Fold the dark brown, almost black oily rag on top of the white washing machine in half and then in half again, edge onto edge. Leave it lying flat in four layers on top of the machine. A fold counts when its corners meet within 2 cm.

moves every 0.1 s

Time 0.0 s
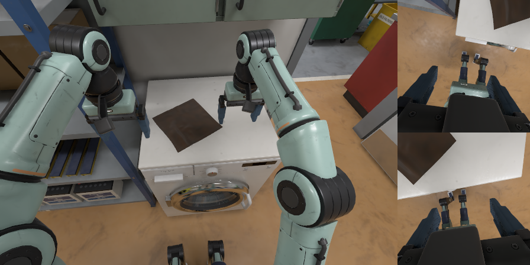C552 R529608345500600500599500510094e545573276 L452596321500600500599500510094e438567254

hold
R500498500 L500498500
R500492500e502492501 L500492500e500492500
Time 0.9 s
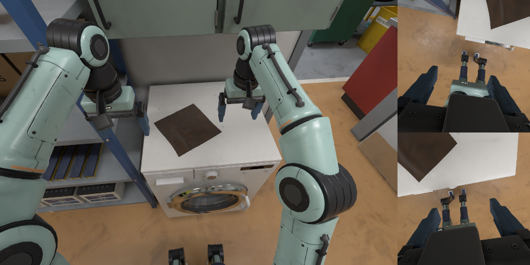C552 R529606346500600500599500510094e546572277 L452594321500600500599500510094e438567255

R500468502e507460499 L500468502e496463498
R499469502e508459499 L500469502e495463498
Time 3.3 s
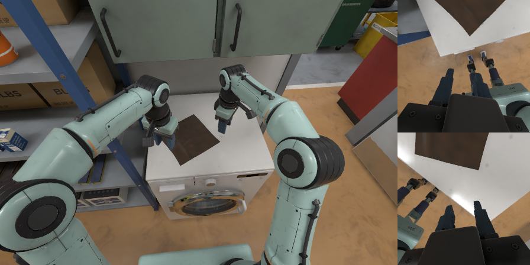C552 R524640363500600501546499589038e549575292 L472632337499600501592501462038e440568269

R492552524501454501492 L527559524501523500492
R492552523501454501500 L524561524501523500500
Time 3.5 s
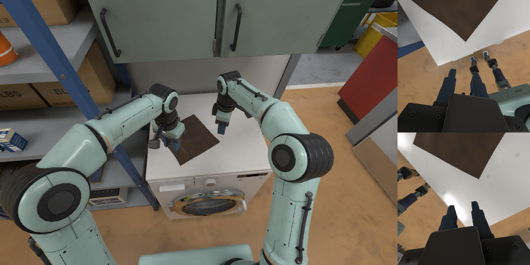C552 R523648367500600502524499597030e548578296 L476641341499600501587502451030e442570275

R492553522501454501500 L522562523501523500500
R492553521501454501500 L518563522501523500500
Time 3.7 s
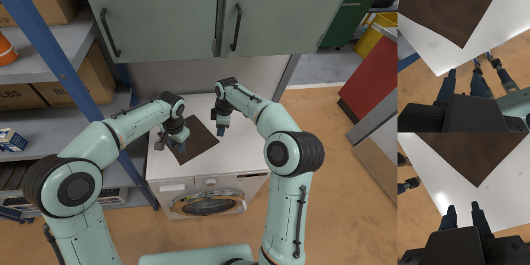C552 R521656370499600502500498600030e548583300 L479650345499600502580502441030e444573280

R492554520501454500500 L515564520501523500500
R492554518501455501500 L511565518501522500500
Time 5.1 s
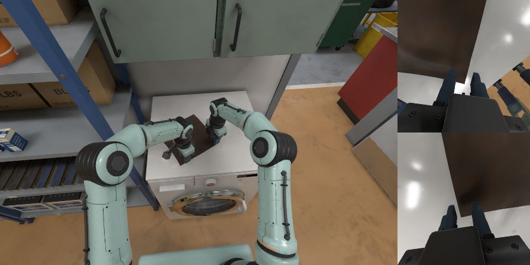C552 R518685378497600502441497581030e547599313 L483685353499600503558503419030e448589297

R502520499 L500520500
R501516499 L500516500
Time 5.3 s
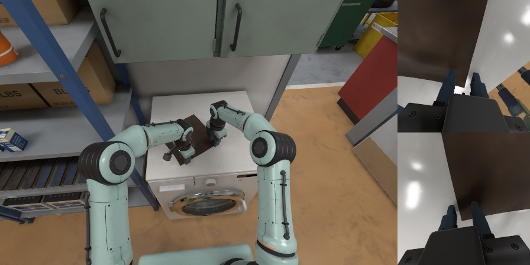C552 R518688378497600502442497581030e547601313 L483688353499600503558503419030e449590298

R500513500500500500492 L500513500500500500492
R499508501 L499509501
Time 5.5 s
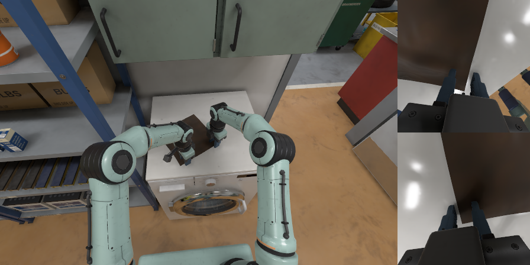C552 R518691378497600502442497581026e547601314 L483691353499600503558503419030e449591299

R498505503500500500489 L498505503500500500485
R498505503 L497503504
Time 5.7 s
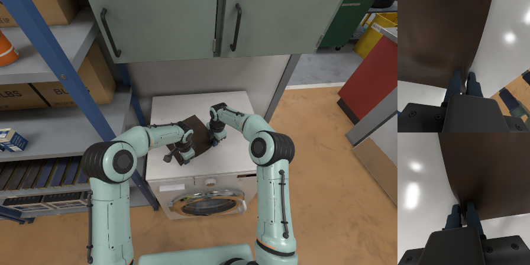C552 R518691378497600502442496581014e547602315 L483691354499600504558503419015e449591299

R497505504499500500494 L497503505500500500494
R497505505 L496503505
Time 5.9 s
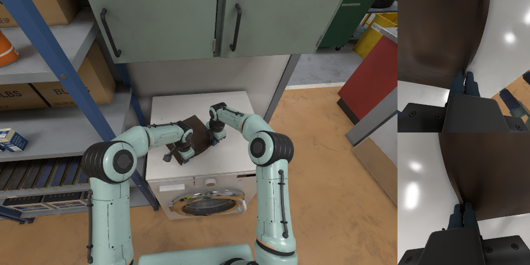C552 R518691379497600502442496581007e547602315 L483691354499600504558503419008e449592300

R496505505499500500495 L496503505500500500495
R496505505 L496503505
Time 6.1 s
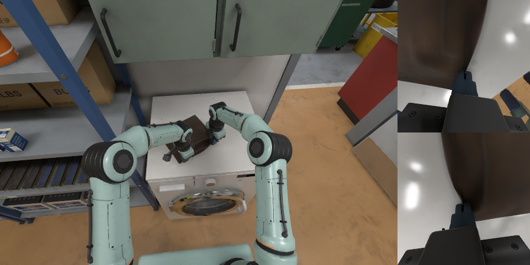C552 R517691380497600502442496581002e546603315 L482691355499600504558504419003e449592300

R497505504 L496503505
R498505503
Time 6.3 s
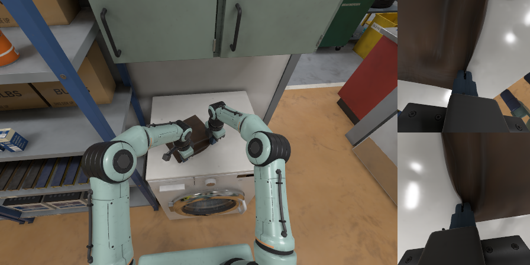C552 R517691380497600502442497581002e545604316 L482691356499600504558504419003e449592300

L498503503
hold
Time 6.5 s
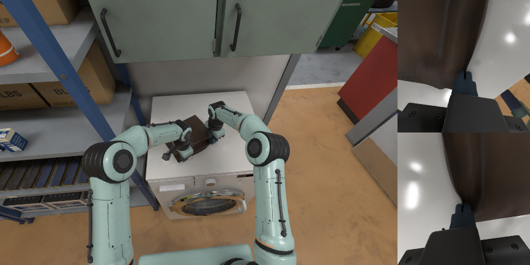C552 R516691381497600502442497581002e545604316 L482691356499600504558504419003e449592300

hold
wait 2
R500494500 L499492500
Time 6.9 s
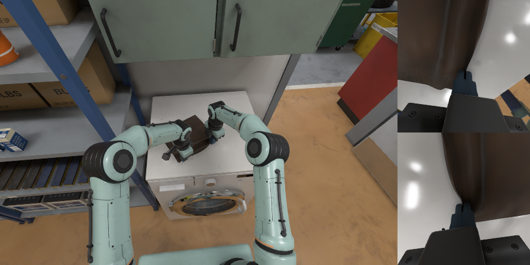C552 R516691381497600502442497581002e545604316 L481691356499600504558504419003e449592300

R500482497500501500500 L499480498500501500500
R500466489500503500500 L497464493500504500500
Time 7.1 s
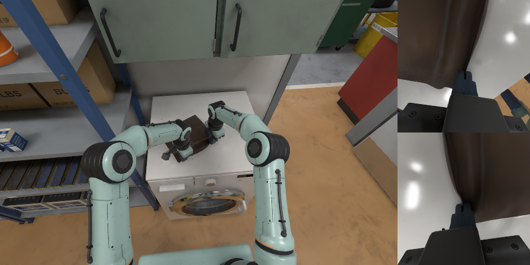C552 R516690380497600501442497581002e545603315 L481690355499600504558503419003e448592299

R500452479500507500500 L495452487500507500500
R500446467500512500500 L491446482500512500500
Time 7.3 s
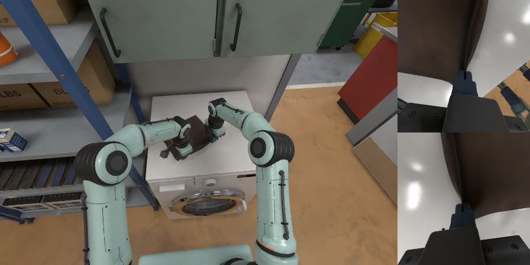C552 R516683378497600502444497583002e546598312 L481683354499600504556504417003e447588296

R500444459500517500500 L488445480500516500500
R501445453500520500500 L487446481499520500500
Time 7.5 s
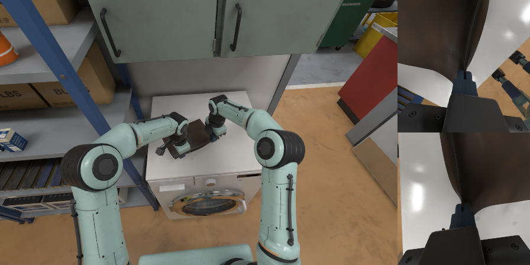C552 R516675372497600502450496587002e548591307 L479675352500600504550504413003e444583291

R501446450499522500500 L487447481499523500500
R500447449499523500500 L488447482499523500500
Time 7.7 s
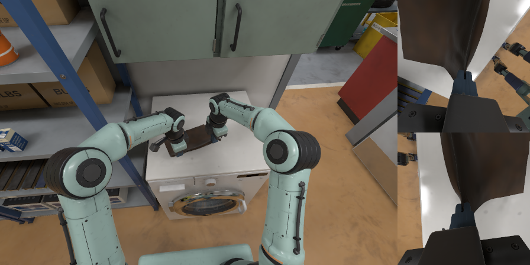C552 R517666365497600503460496592002e550583300 L477667349500600504540503408003e441579287

R499447449499523500500 L489447481500523500500
R498446450499521500500 L490446480500521500500
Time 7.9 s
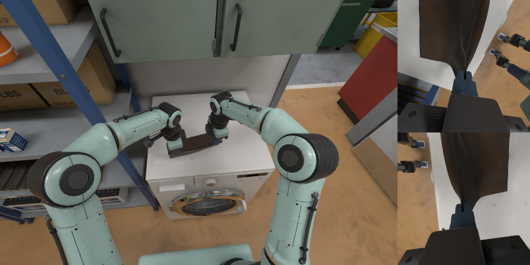C552 R516658357497600503471496596002e552576293 L476658346501600504529503404003e439576282

R497445453499518500500 L491445478500518500500
R497441462499513500500 L494440480500513500500
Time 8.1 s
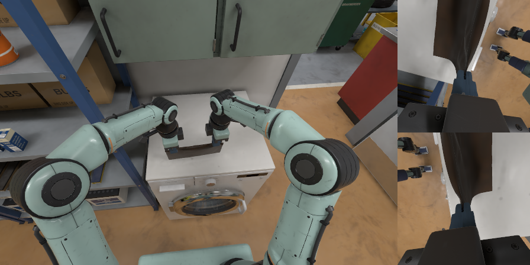C552 R516650350498600503481497598002e554571286 L474650343501600504518503402003e437573278

R497440475 L495440486
R496457501500504500500 L495457507
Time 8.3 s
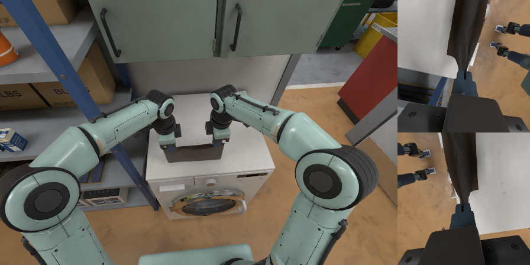C552 R516641345498600503487497599002e555568281 L473641340502600504513504401003e436571273

R495481526501501500500 L495482528500501501500
R494511545 L494511546501501501500
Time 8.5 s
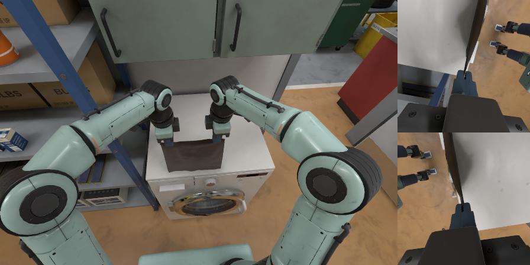C552 R515635347498600503488496599002e554568281 L472635342502600504512504401003e437571275

R494531555503500500500 L494531554503500501500
R494544555504500500500 L494544555504500500500
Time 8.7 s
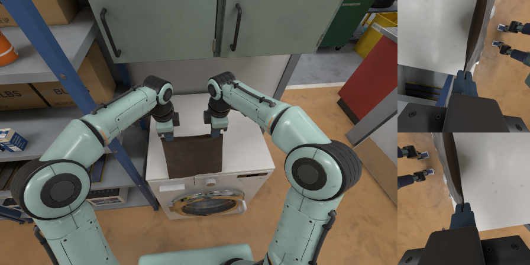C552 R514639354498600504488496599002e551572287 L472639350501600504512504401003e438574280

R494550553 L493550553505500500500
R494552551504500500500 L494552552504500500500
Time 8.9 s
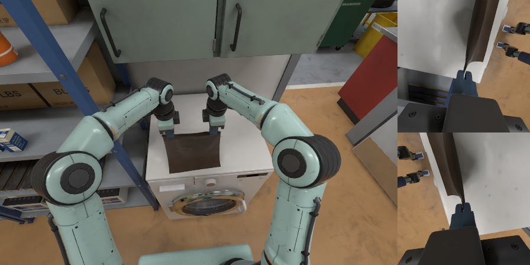C552 R513646362498600506488494599002e548576293 L471646358501600506512506401003e440579286

R495553551504500500500 L494552551504500501500
R495549547 L494549547
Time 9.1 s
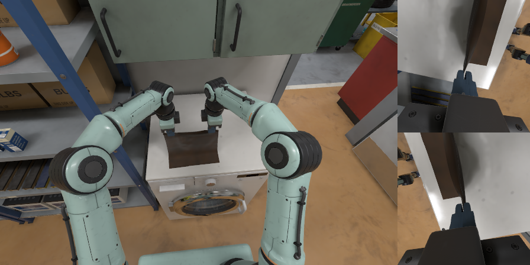C552 R512654370498600507488493599002e546582300 L470654366501600508512508401003e441585292

R495543540503500501500 L495543540
R497529527 L497530527502500500500
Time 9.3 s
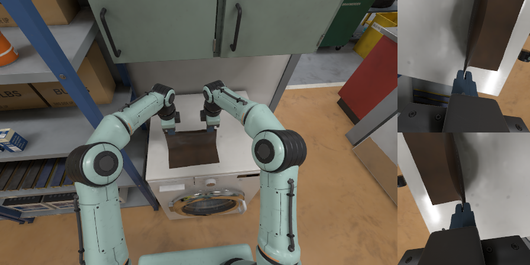C552 R511661377498600508488491599002e543587305 L469661372500600509512509401003e443591297

R498517515
hold
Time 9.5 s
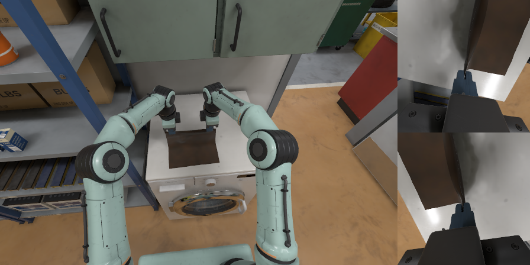C552 R511665380497600509488490599002e542591307 L468665376500600510512510401003e444594300

hold
hold
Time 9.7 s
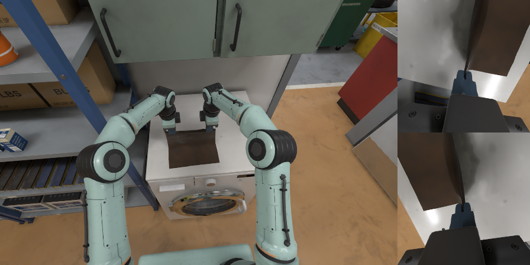C552 R511665381497599510488490599002e542591308 L468665376500599510512510401003e444594300

hold
L500500500
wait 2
R501501494 L501502494
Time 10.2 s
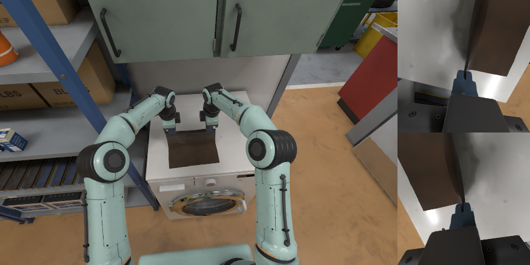C552 R511665381497599510488490599002e542591308 L468665376500599510512510401003e444594300

R503504485499500500500 L502505485499500500500
R504508474498500500500 L504509473498499500500
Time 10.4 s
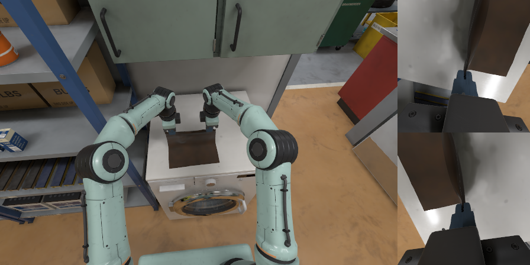C552 R511665379497599510488490599002e543590307 L469666375500599510512510401003e443593299

R506513464496499499500 L505512462496499499500
R507517458495499499500 L507517456495498499500
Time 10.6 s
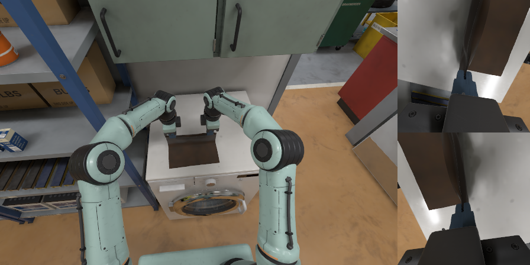C552 R512667375497600508488491599002e544588305 L469667370500600509512509401003e442591297

R507523456493498499500 L507522453493498499500
R506529458493498499500 L506529455493499499500
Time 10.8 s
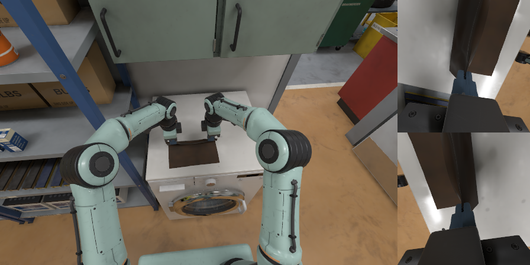C552 R513670368498600505487494599002e546585303 L471670363501600506513506401003e440588295

R506535462494499499500 L505535460494499499500
R505538469 L504538468
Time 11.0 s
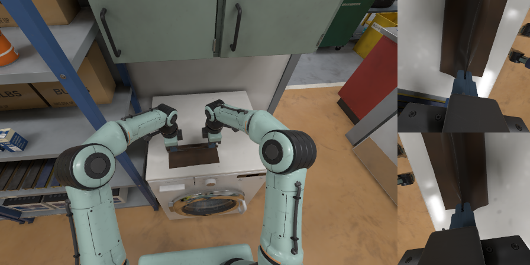C552 R514675362498600502486498599002e547584302 L471675357501600502514502401003e439587294

R503539476 L503539476498500500500
R502535484 L502535484
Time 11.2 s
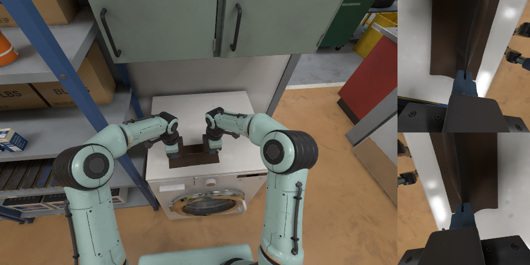C552 R514681358499600501486499599002e548584302 L472681352502600501514501401003e439587294

R501530490499500500500 L502530490
R501521495 L501521495
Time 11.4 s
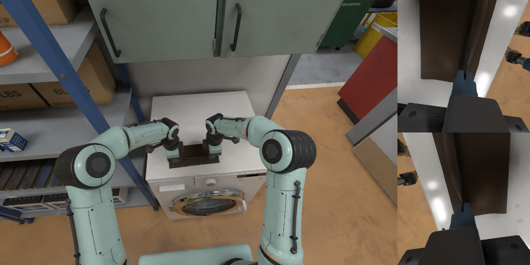C552 R515686356499600500486500599002e547585303 L472686350501600501514501401003e439588295

L501512497
hold
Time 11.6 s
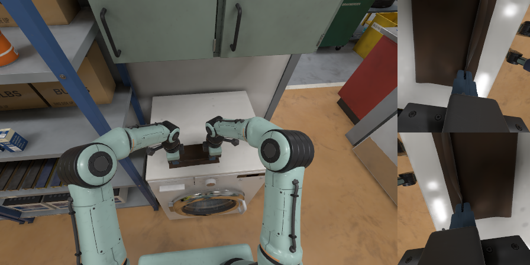C552 R515688355499600500486500599002e547586304 L472688350501600501514501401003e439589295

hold
hold
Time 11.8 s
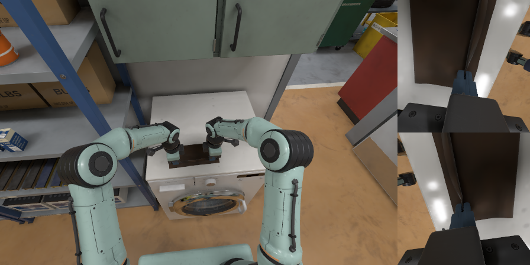C552 R515689355499600500486500599002e547586304 L472689350501600501514501401003e439589295

hold
R500500500500500500530 L500500500500500500530
hold
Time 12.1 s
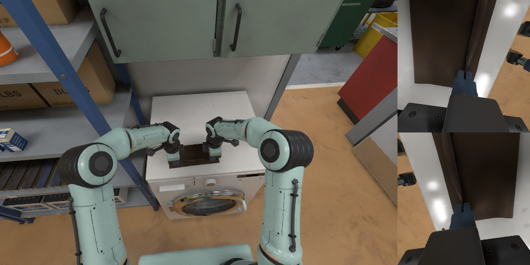C552 R515689355499600500486500599005e547586304 L472689350501600501514501401005e439589295

hold
hold
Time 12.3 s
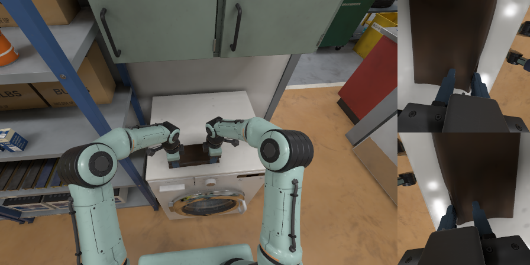C552 R515689355499600500486500599032e547586304 L472689350501600501514501401033e439589295

R500499500 L500497500
R500496500500501500500 L499484500
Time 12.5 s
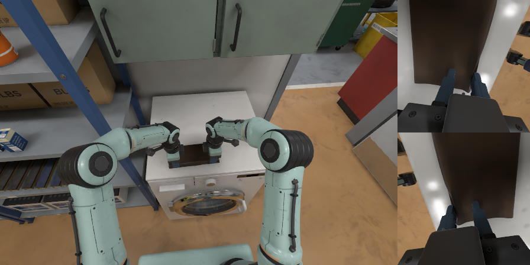C552 R515689355499600500486500599032e547586304 L472689350501600501514501401033e439589295

R500493500500506500500 L497470497
R499490500499519500500 L491461490
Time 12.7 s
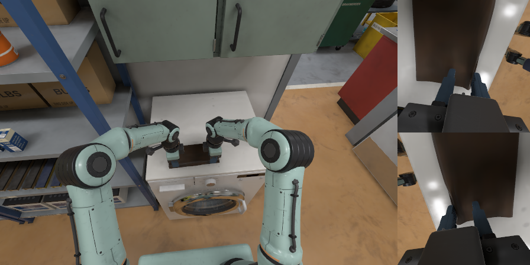C552 R515688355499600500487500599032e547586303 L472686350501600501514501401033e439587294

R500488500499532500500 L485461480
R500487500498542500500 L477469470
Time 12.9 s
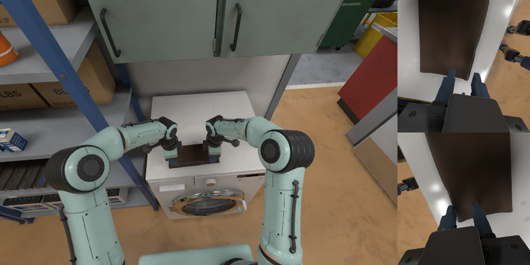C552 R515686355499600499500501600032e547585303 L470679348501600501514501401033e437584290

R501487501498547501497 L471476463499500501500
R503489503498549501500 L468482460
